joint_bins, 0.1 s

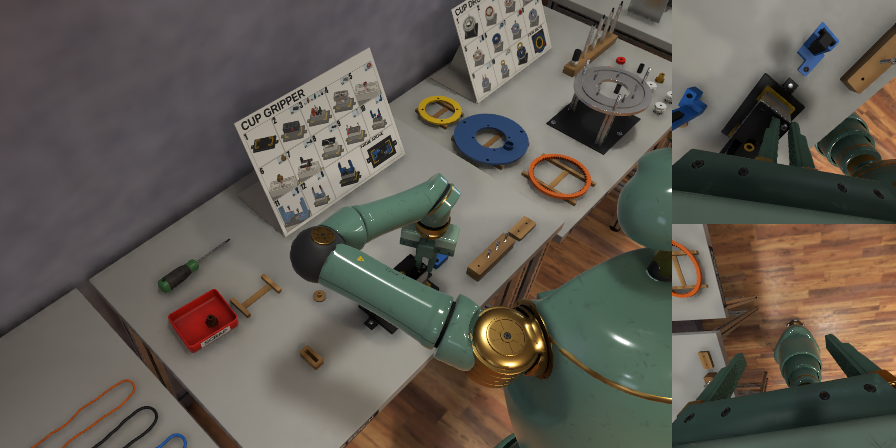R joints 143 84 -113 131 -119 130 -129, 329 -360 232, 0 0 -100, -77 -64 0, 110. L joints 110 51 -109 123 -117 93 11, 408 209 98, 0 0 -100, -54 -84 0, 14. Torso joints 302. Base. Camera -325 598 1184, 63 -17 -76, -26 -97 0

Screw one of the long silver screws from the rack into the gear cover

128 128 128 128 128 128 128 255 123 129 134 128 123 132 170 32 128 128 128 128
